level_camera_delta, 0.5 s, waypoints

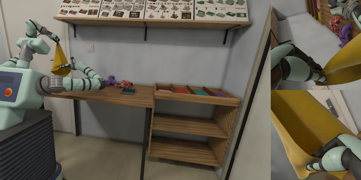R -668 160 1216, -92 21 -33, -33 1 94, 0, tips 13 37 105, 19 42 105, 5 39 106. L -697 -55 1257, 6 57 82, -100 0 7, 0, tips 13 -33 106, 18 -43 106, 4 -36 104. Base. Camera 1158, 2 27 96, 100 -6 0

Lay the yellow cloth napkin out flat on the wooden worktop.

R552460518515522448500t502524490i497484492m499491495 L462528523470454466500t502471488i498517492m500504498
